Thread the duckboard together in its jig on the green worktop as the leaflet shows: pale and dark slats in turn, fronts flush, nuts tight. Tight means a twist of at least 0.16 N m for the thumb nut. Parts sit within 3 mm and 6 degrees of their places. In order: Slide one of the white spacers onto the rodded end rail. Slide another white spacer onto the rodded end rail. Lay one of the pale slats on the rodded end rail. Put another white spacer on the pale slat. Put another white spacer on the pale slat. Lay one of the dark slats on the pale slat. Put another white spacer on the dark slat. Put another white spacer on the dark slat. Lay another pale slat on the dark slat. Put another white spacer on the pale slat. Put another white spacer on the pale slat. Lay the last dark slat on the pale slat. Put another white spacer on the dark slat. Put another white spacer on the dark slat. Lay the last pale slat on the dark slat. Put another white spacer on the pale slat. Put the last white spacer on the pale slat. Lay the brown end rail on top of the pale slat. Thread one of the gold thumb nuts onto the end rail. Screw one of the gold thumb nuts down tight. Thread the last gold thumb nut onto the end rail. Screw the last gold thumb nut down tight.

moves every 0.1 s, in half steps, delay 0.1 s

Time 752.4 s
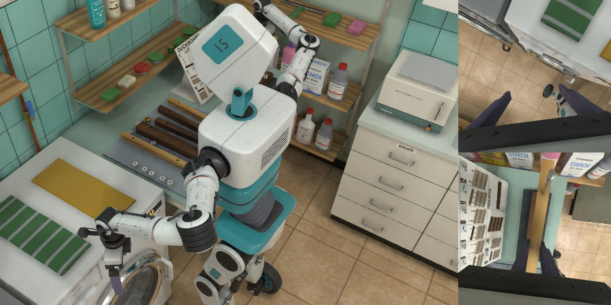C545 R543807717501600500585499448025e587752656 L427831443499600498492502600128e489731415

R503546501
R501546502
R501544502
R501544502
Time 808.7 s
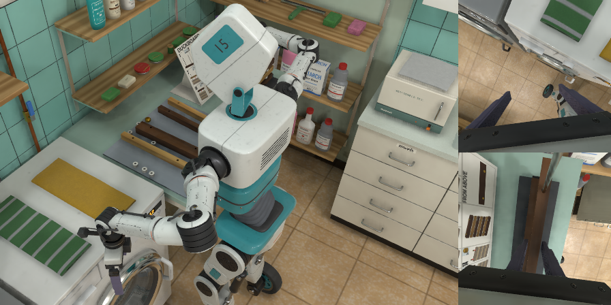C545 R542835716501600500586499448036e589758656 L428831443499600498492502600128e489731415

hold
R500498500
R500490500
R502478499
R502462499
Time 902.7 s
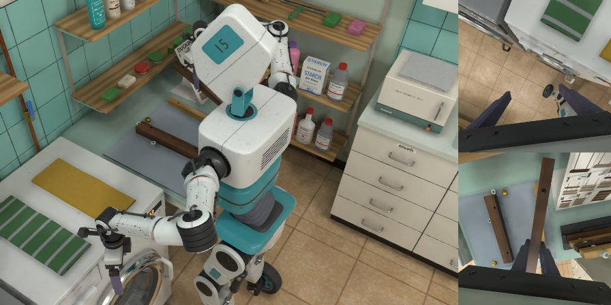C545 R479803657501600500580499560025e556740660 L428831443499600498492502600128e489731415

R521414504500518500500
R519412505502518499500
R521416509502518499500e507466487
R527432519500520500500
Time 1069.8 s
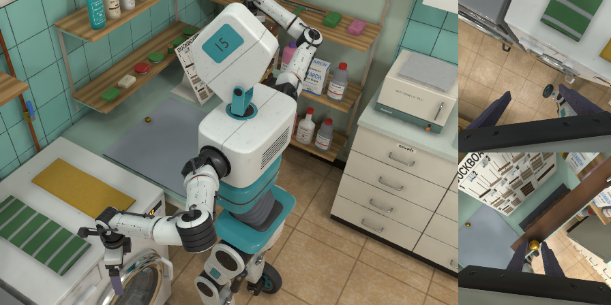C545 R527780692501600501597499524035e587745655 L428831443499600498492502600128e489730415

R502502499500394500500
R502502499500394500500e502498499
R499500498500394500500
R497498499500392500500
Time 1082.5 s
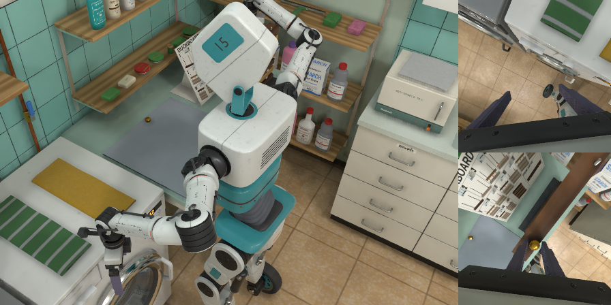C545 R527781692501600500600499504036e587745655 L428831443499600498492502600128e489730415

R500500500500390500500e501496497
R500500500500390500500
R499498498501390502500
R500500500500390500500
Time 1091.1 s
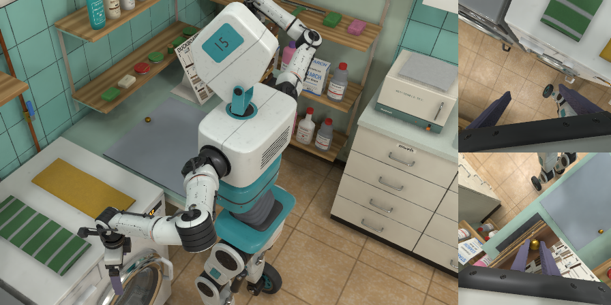C545 R530781690499600500401499484026e587747656 L428831443499600498492502600128e489730415

R498500501498606501500
R500500500500610500500
R500500500500610500500
R500500500500610500500
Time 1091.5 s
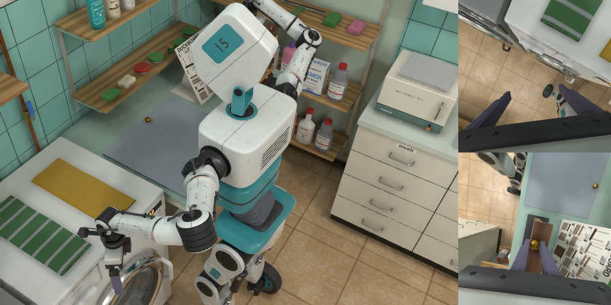C545 R529781689499600500417499555026e587746655 L428831443499600498492502600128e489730415

R500500500500610500500e503494498
R500500500500610500500
R498500501500610500500
R498500501500610500500
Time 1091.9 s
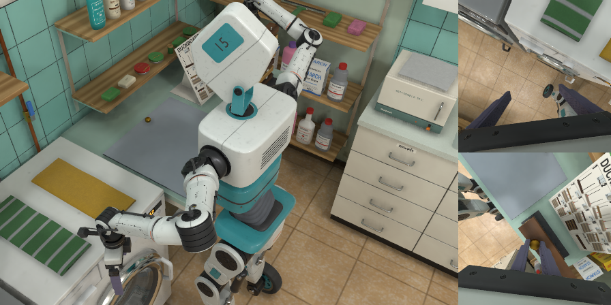C545 R527781689500600501475499597026e587746655 L428831443499600498492502600128e489730415

R500500500500610500500
R500500500500610500500
R498500501500610500500e501494497
R498500501500610500500
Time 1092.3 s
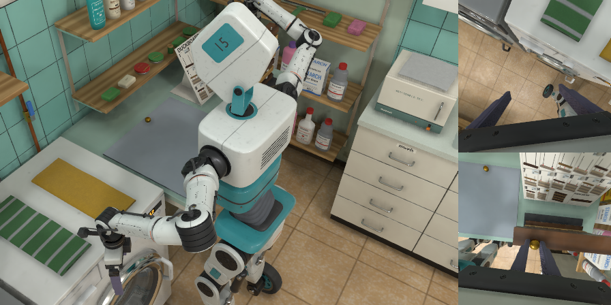C545 R527781690501600500564499577026e587746655 L428831443499600498492502600128e489730415

R498500501500610500500
R499500503500610500500
R501500502502612499500
R501500502502612499500e503496498
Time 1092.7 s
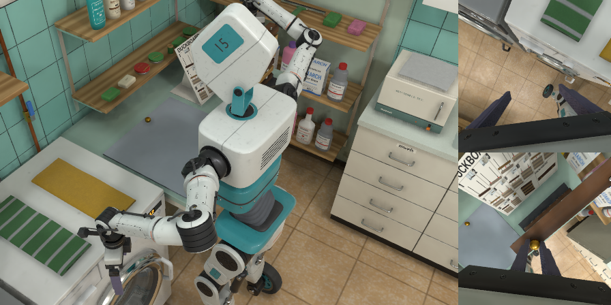C545 R527781692501600499600499505026e587746655 L428831443499600498492502600128e489730415

R501500502500610500500
R501500502500610500500
R501500502500610500500
R501500502500600500500
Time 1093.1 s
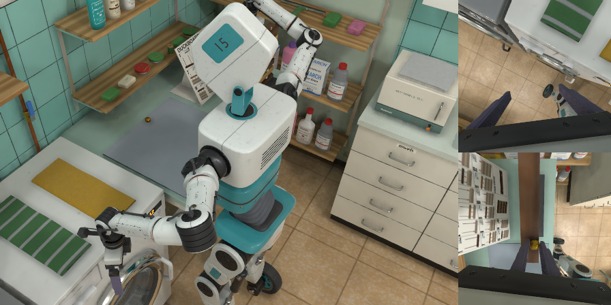C545 R528781692500600499570499428026e587745655 L427831443499600498492502600128e489730415

R500500500500496500500
hold
hold
hold
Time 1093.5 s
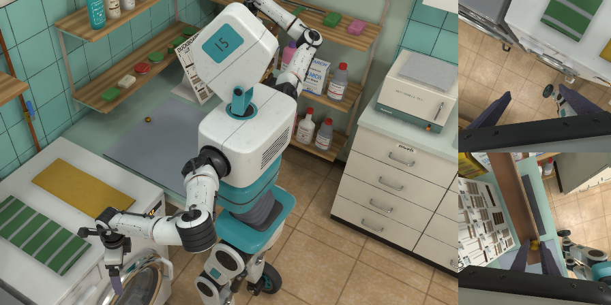C545 R529781692500600499555499416027e587746655 L428831443499600498492502600128e489730415

hold
R500500500500498500490
hold
hold
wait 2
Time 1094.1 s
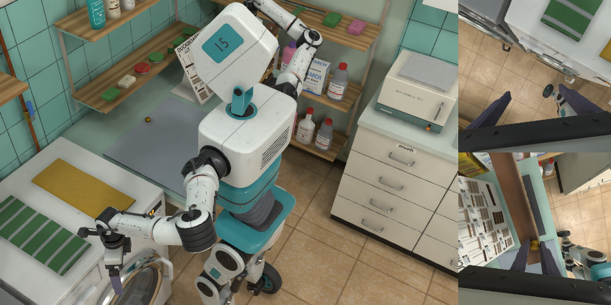C545 R529781692500600499555499417026e587746655 L428831443499600498492502600128e489730415

R500500500500502500500
R500500500500506500500
R500500500500510500500
R500500500500512500500
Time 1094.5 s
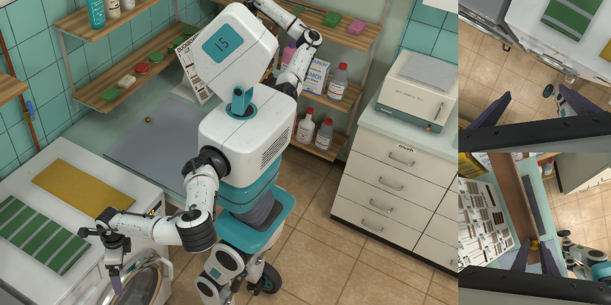C545 R529781692500600499554499416026e587746655 L428831443499600498492502600128e489730415

R500500500500508500500
R500500500500506500500
hold
R500500500500504500500
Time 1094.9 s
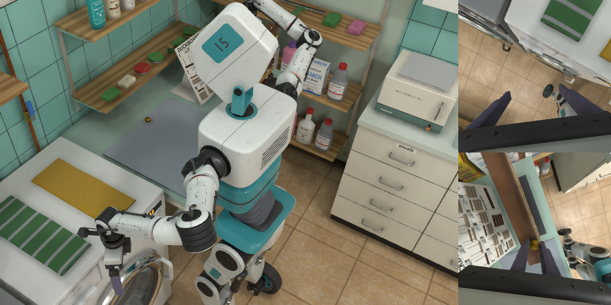C545 R529781692500600499549499413026e587746655 L428831443499600498492502600128e489730415

R500500500500506500500
hold
R500500500500504500500
R500500500500504500500
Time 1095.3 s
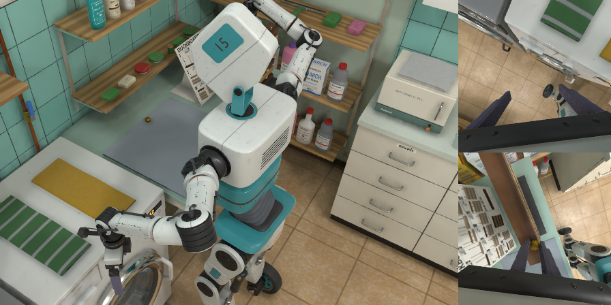C545 R529781692500600499547499412026e587746655 L428831443499600498492502600128e489730415

R500500500500506500500
hold
R500500500500504500500
R501500502500504500500
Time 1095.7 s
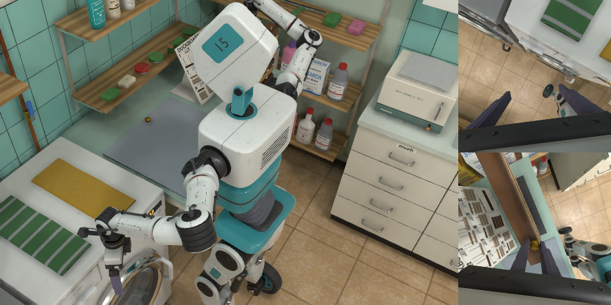C545 R529781692500600499545499411026e587746655 L428831443499600498492502600128e489730415

R501500502500506500500
hold
R500500500500504500500
R500500500500506500500
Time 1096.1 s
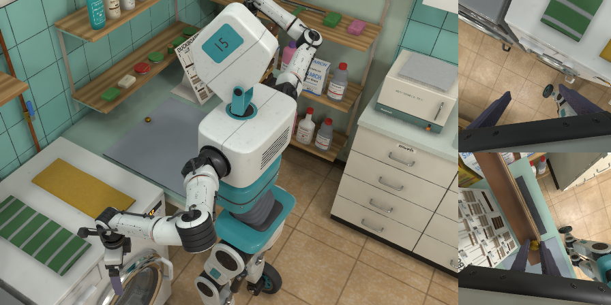C545 R529781692500600499543499410026e587746655 L428831443499600498492502600128e489730415

R501500502500506500500
hold
R501500502500504500500
hold
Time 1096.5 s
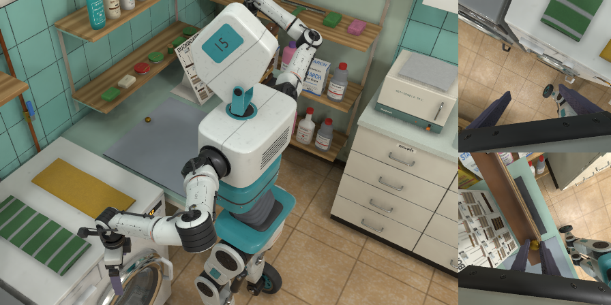C545 R529781692500600499541499409026e587746655 L427831443499600498492502600128e489730415

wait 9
R500500500500502500515
R498498501500502500514
R492492498
R484482493
R470476487502494499500
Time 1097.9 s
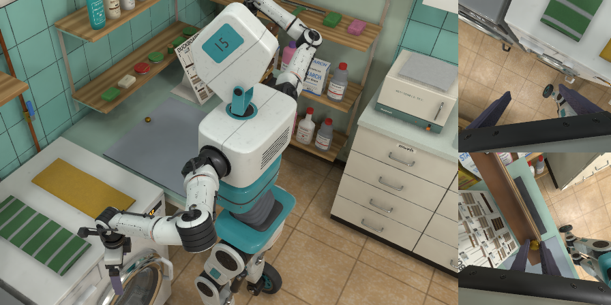C545 R528781692500600499540499409036e587746655 L428831443499600498492502600128e489730415

R459478484502486499500e473466501
R453484481499478498500
R450488475500470500500
R446492473500466500500
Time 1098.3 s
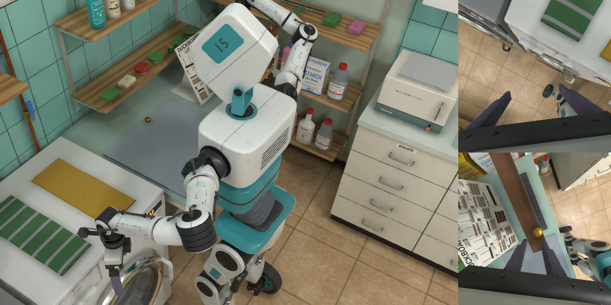C545 R520776689501600499549499413040e581739656 L428831443499600498492502600128e489730415

R446494473500464500500
R445498471498464501500
R447504466498464501500
R446512461500464500500
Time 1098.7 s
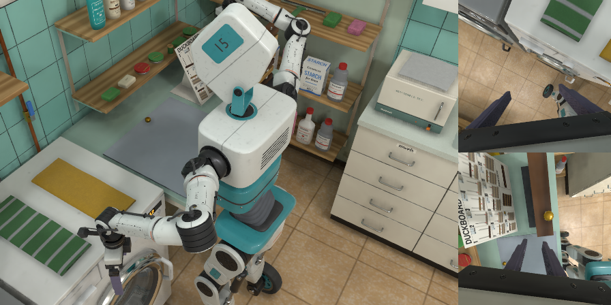C545 R508775683501600499571499429040e573735657 L428831443499600498492502600128e489730415

R446520457501464502500
R449524453499464503500
R450526450498464501500e470490500
R450528450500464500500
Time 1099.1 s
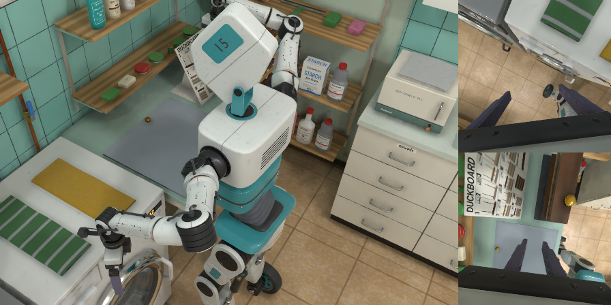C545 R495779673501600500587499452040e566733657 L427831443499600498492502600128e489730415

R451528452500464500500
R451526452498464501500
R451526454498464501500
R451526454499464503500
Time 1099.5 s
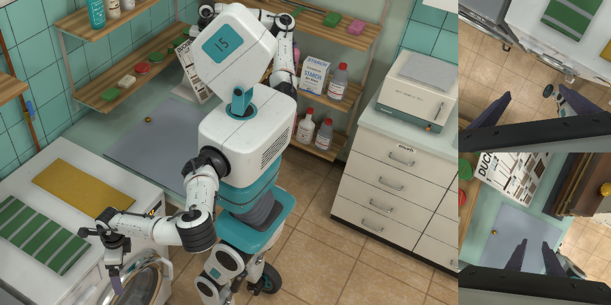C545 R484785662502600500597498478040e558732657 L427831443499600498492502600128e489730415

R451528452499464503500
R449528453500464500500
R449526453500464500500e448494492
R451526452498464501500
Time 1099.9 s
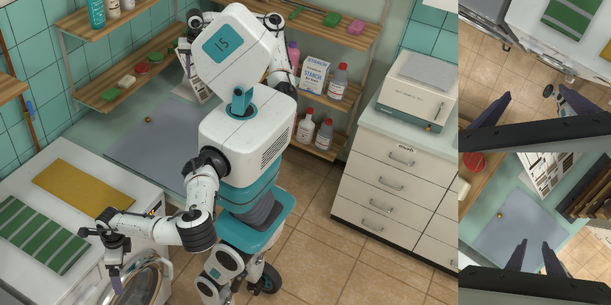C545 R472791652502600500600498506040e548732657 L428831443499600498492502600128e489730415

R453528453498464501500
R451528452501464502500
R448526451501464502500
R451528452498464501500
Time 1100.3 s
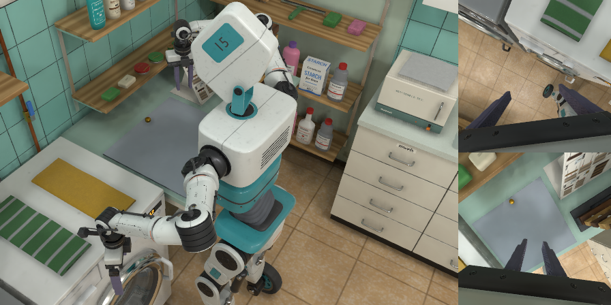C545 R463796642502600500595498530040e536732654 L428831443499600498492502600128e489730415

R449528453498466501500
R449528453501466502500
R451526454501466502500
R461520462498472501500
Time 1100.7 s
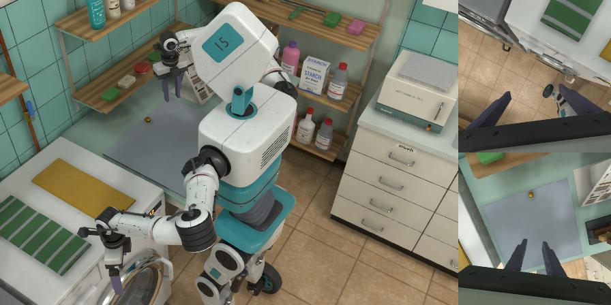C545 R451802631501600501584499554040e523734650 L428831443499600498492502600128e489730415

R473512476498482501500
R488506491e488496491
R496502497501498502500
hold
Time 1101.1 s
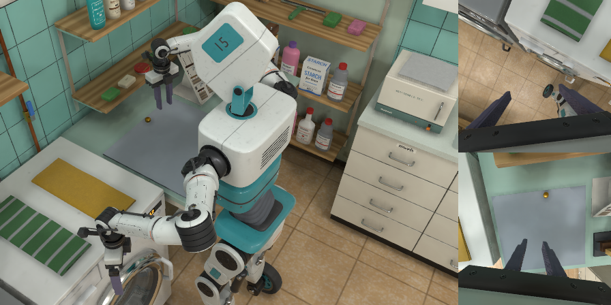C545 R443807624501600501573499569040e516736647 L428831443499600498492502600128e489730415

hold
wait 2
R501500502
hold
hold
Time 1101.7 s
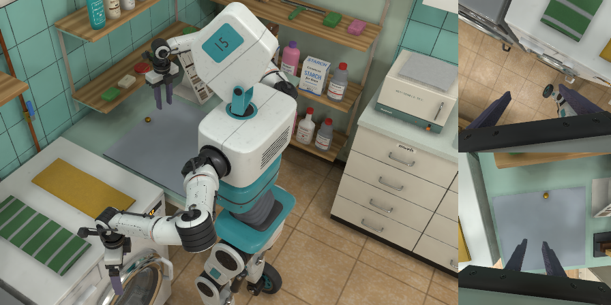C545 R443806624500600501573499569040e516735647 L428831443499600498492502600128e489730415

hold
B497500500
B487500500
R502500499 B472500499
R505498497500500500500 B459500499
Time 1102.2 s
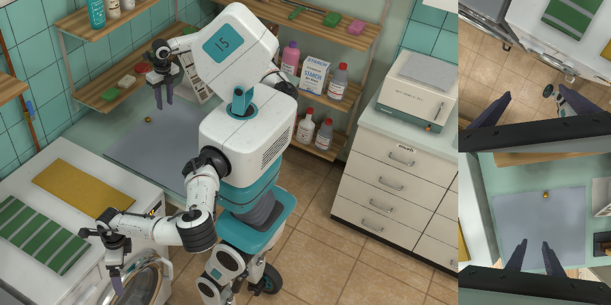C545 R445807623501600501573499569040e518735646 L429831442499600498492502600128e490730413

B449500499
B443500499
B440500498
B442500498
